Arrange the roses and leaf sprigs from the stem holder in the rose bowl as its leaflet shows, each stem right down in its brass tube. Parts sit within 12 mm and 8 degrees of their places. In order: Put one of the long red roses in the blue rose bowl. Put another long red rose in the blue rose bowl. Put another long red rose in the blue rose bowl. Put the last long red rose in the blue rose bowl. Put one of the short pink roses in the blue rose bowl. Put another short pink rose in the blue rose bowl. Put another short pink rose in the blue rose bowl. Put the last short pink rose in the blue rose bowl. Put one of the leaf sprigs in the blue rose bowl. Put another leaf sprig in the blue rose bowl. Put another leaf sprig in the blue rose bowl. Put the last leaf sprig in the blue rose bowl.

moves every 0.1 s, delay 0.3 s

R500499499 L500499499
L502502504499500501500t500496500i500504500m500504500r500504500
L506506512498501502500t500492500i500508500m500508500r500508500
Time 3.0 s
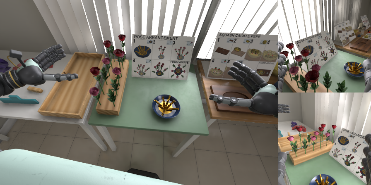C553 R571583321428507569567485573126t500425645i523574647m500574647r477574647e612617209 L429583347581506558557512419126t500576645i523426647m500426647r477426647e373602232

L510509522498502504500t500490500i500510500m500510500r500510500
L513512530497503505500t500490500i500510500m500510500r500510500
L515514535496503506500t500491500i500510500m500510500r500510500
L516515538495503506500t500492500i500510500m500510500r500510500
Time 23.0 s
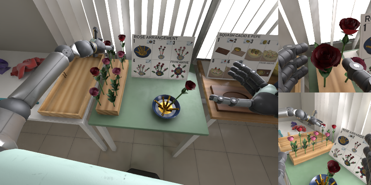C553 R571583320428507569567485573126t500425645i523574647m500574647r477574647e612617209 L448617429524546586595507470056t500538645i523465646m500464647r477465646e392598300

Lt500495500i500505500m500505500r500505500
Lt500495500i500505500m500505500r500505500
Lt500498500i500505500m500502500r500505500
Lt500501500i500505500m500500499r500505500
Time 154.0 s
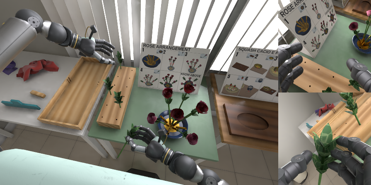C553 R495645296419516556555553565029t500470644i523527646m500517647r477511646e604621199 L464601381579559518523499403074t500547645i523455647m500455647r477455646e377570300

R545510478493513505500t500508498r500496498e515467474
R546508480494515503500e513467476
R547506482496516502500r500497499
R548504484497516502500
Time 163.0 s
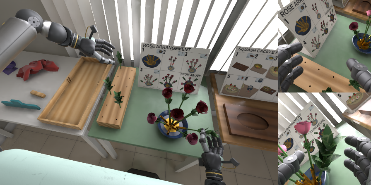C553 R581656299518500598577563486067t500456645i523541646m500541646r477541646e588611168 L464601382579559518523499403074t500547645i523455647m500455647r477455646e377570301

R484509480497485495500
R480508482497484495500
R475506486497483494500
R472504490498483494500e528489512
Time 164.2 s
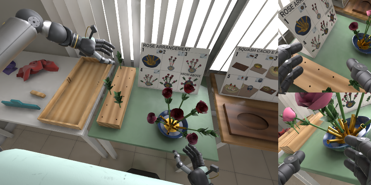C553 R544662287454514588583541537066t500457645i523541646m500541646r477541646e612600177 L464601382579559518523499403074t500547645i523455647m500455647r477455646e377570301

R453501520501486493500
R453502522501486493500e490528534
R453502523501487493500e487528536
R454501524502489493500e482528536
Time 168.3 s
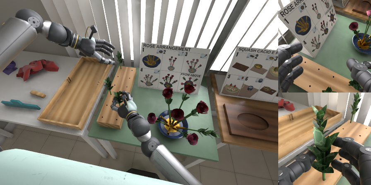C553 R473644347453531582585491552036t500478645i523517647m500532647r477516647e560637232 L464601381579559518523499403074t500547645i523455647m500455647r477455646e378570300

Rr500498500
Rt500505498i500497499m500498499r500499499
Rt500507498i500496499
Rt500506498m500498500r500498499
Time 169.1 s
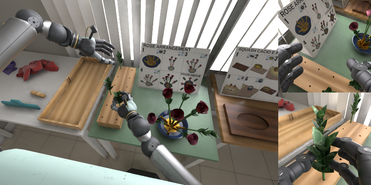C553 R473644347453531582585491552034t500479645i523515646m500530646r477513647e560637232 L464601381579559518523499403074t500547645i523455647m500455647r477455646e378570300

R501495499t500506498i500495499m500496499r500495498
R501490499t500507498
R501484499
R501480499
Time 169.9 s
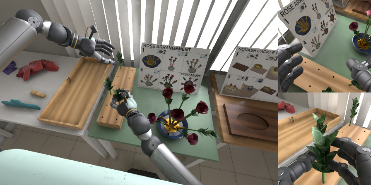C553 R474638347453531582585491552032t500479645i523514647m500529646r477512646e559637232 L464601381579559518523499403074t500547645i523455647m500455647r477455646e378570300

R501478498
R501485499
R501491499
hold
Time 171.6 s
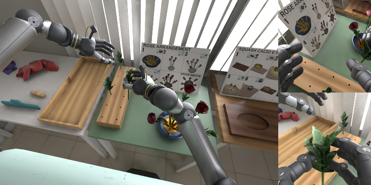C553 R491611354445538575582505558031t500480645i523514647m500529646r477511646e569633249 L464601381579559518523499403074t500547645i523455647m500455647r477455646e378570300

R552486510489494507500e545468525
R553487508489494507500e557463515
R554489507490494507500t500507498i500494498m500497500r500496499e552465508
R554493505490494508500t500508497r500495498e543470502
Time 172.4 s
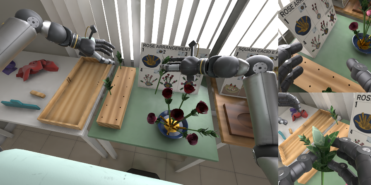C553 R533601363427544552568538563030t500480645i523514646m500528646r477511646e604609268 L464601381579559518523499403074t500547645i523455647m500455647r477455646e377570300

R540533507494495509500e512480505
R532539506495495508500e504482513
R527542506495496508500e498481520
R519540505496497506500e493481525
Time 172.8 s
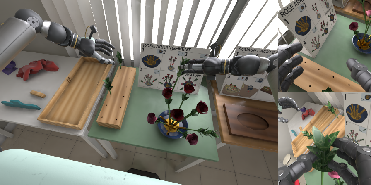C553 R555606365417539540556555562030t500480645i523514646m500528646r477511647e617598266 L463600381579559518523500403074t500547645i523455647m500455647r477455646e377570300

R516537504498498505500e490480529
R513534502498498504500e484478533
R511530501498498503500e478479535
R509526502498499503500e472485534
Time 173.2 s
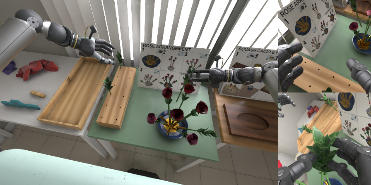C553 R567626368410530531543566561030t500480645i523514646m500528646r477511647e616588275 L463601381579559518523499403074t500547645i523455647m500455647r477455646e377570299

R509525501499499502500t500507498i500494498m500497499r500495498e470494527
R508522500499499502500t500506498i500495498m500498499r500496498
R505516497499499501500t500507498i500494498r500495498
Rt500508498m500497500
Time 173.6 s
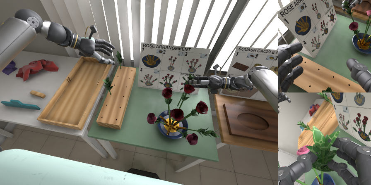C553 R572640370407525528537571560030t500480645i523514646m500528646r477511647e606582288 L463601381579559518523499403074t500547645i523455647m500455647r477455646e377570299

Rt500507498m500498500r500496498
R499500498t500505499i500495499
hold
R499499498
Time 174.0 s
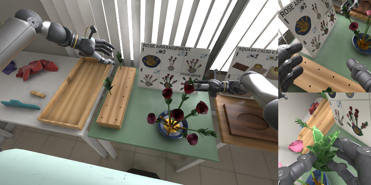C553 R574645370407524526535571561029t500480645i523514646m500527646r477510646e603583290 L463601381579559518523499403074t500547645i523455647m500455647r477455646e377570299

Ri500495498m500499500r500497499
hold
R499498497
hold
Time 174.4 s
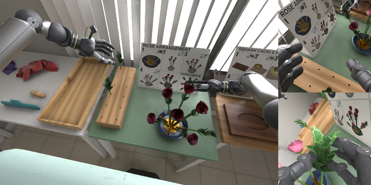C553 R574646370407524527535571560030t500480645i523514647m500527646r477510646e603584290 L463601381579559518523499403074t500547645i523455647m500455647r477455646e377570299

R499498497
hold
hold
R499499498500499500500
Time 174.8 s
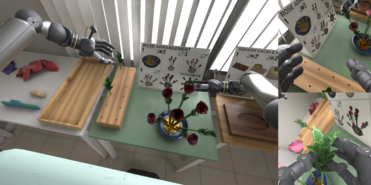C553 R574645370407524527536571560030t500480645i523514647m500527646r477511646e603583290 L463601381579559518523499403074t500547645i523455647m500455647r477455646e377570299

R500499498
R500499498499498499500
R500500498499497498500
R499500498
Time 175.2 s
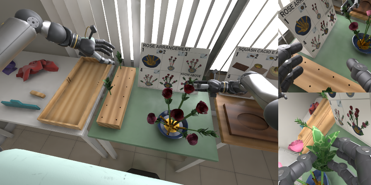C553 R573646370406524526535572560030t500480645i523514647m500527646r477511646e603583290 L463601381579559518523499403074t500547645i523455647m500455647r477455646e377570299

R499501497500499499500
R497502495
R496502495
R496502495
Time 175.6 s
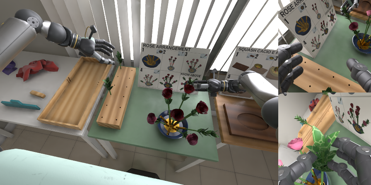C553 R573646370406526523535571561030t500480645i523514647m500527646r477511646e602583291 L463601381579559518523499403074t500547645i523455647m500455647r477455646e377570299

R496502495
R496502495
R496502495
R497502494
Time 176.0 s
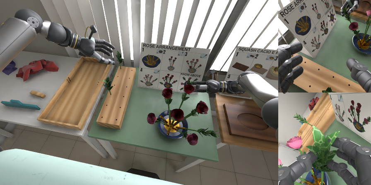C553 R572648369406527522535571561030t500480645i523514647m500527646r477511646e602584290 L463601381579559518523499403074t500547645i523455647m500455647r477455646e377570299

R498502494
R498502494
R497502494
R497502494
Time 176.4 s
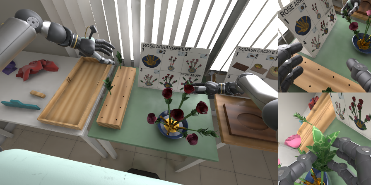C553 R571649367406527522535571561030t500480645i523514647m500527646r477511646e603584289 L463601381579559518523499403074t500547645i523455647m500455647r477455646e377570299

R498502494
R498502493
R498502493
R498502494
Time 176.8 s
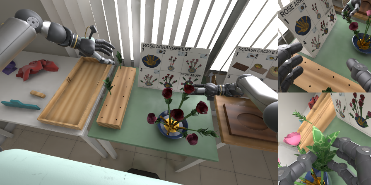C553 R570650366406527522535571561030t500480645i523514647m500527646r477511646e603585288 L463601381579559518523499403074t500547645i523455647m500455647r477455646e377570299

R497502494
R497502494
R497502494
R497502494
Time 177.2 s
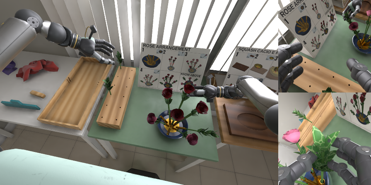C553 R569652363406527522535571561030t500480645i523514647m500527646r477511646e605587287 L463601381579559518523499403074t500547645i523455647m500455647r477455646e377570299

R497502494
R498502494
R498502494
R497502494
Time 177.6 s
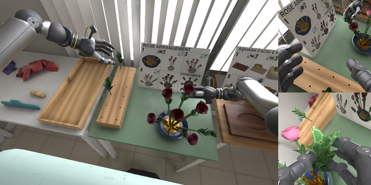C553 R568654362406527522535571561030t500480645i523514647m500527646r477511646e605588286 L463601381579559518523499403074t500547645i523455647m500455647r477455646e377570299

R497502494
R498502494e495503502
R498502494e495503502
R497502494e498503500
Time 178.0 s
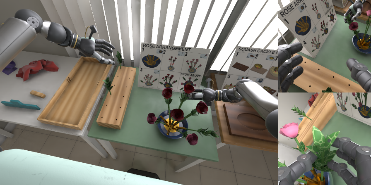C553 R567655360406527522535571561030t500480645i523513647m500527646r477511646e606589285 L463601381579559518523499403074t500547645i523455647m500455647r477455646e377570299

R497503493e499503499
R500498499t500506498i500494498m500498500r500496499
Rt500506498m500497500
Rt500507498i500494498m500496500r500495499
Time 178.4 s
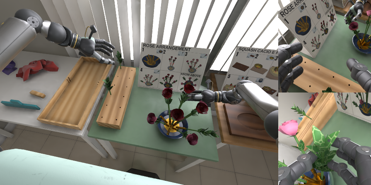C553 R566656359406526523535571561030t500480645i523513646m500528646r477511646e605590284 L463601381579559518523499403074t500547645i523455647m500455647r477455646e377570299

Rr500495498
hold
hold
Rt500504499i500497499m500498500r500497499
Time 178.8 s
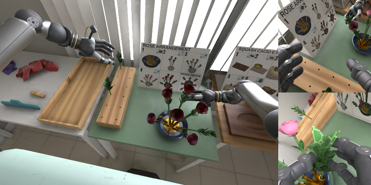C553 R567656359406527522535571561029t500481645i523512646m500527646r477510647e605590285 L463601381579559518523499403074t500547645i523455647m500455647r477455646e377570299

Rt500501500i500499500m500499500r500499500
Rt500499500i500501500m500501500r500501500
hold
R499499498t500499500i500501500m500501500r500501500
Rt500499500i500501500m500502500r500501500
Rt500496500i500504500m500505500r500504500
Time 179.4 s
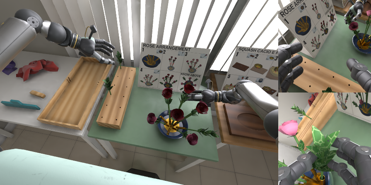C553 R567656359406527522535571561031t500479645i523513647m500528646r477511647e605590285 L463601381579559518523499403074t500547645i523455647m500455647r477455646e377570299

Rt500492499i500512499m500509500r500512499
Rt500489499i500516499m500511500r500519499
Rt500489500i500516500m500511500r500523499
Rt500488500i500513500m500511500
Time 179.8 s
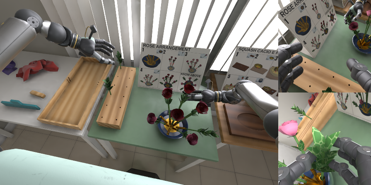C553 R566656359406527522535571561039t500476645i523518646m500533646r477516647e605590285 L463601381579559518523499403074t500547645i523455647m500455647r477455646e377570299

Rt500488500i500512500m500511500r500512500
Ri500509500
Rm500504500r500503501
Rm500501500
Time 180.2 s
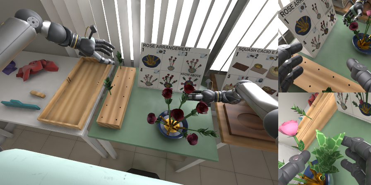C553 R566656359406527522535571561062t500465645i523534646m500544646r477536646e605590285 L463601381579559518523499403074t500547645i523455647m500455647r477455646e377570299

Rm500499500
R501498497m500498500
R507496496m500497500
R514494495m500497500
R522492493m500497500
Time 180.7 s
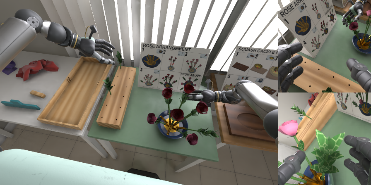C553 R567656359406527522535571561073t500458645i523541646m500549646r477541647e605590285 L463601381579559518523499403074t500547645i523455647m500455647r477455646e377570299

R530491493500502501500m500497500
R537492495501507502500m500497500
R540494495502512502500m500496500
R540495489503516502500e513509482
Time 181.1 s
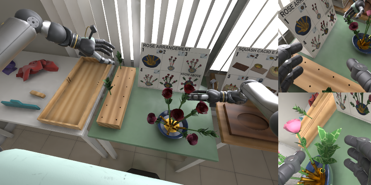C553 R576653357406526523535572560070t500458645i523541646m500546646r477541647e609587283 L463601381579559518523499403074t500547645i523455647m500455647r477455646e377570299

R534495484503516502500m500497500e509512482
R519497483502511502500e510515478
R507497487502506502500e512518473
R504495489502503501500e512519468
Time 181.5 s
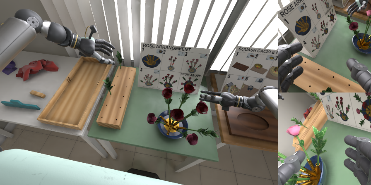C553 R593652354413522544545571554066t500458645i523541646m500542646r477541647e614590276 L463601381579559518523499403074t500547645i523455647m500455647r477455646e377570300

R505494490501504501500e510520466
R506495490501505501500e506518468
R506496490502505500500e504517472
R505497490502504500500e502514474
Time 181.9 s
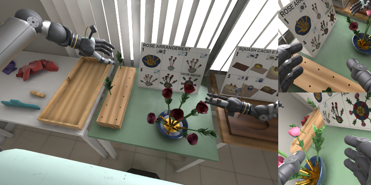C553 R597651350416520550548570552066t500458645i523541646m500541646r477541647e619598262 L463600381579559518523499403074t500547645i523455647m500455647r477455646e377570300

R505497490501505501500e502512474
R506496484502507502500e501516460
R506495476502509502500e498520446
R506494471503510502500e493520443
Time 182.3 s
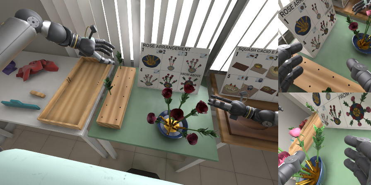C553 R599650347419520556551569550066t500458645i523541646m500541646r477541647e620604252 L463600381579559518523499403074t500547645i523455647m500455647r477455646e377570300

R505493468504512502500e483522443
R502493461504514502500e471525438
R500493455504515502500e462524434
R498494451505516502500
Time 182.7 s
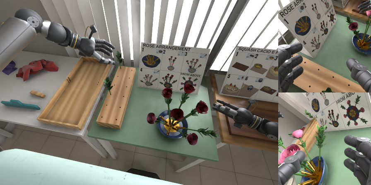C553 R603648335429515569558569544066t500458645i523541646m500541646r477541647e617614224 L463600381579559518523500403074t500547645i523455647m500455647r477455646e377570300

R495495449505517502500
R491497450505518502500
R488500454506518502500
R484504458506517502500
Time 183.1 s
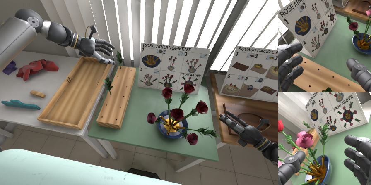C553 R603645318445511583565568535066t500458645i523541646m500541646r477541647e604621201 L463600381579559518523499403074t500547645i523455647m500455647r477455646e377570300

R481508464506517502500
R478512471507517502500
R475515479507517502500
R471516488506516501500e443492494
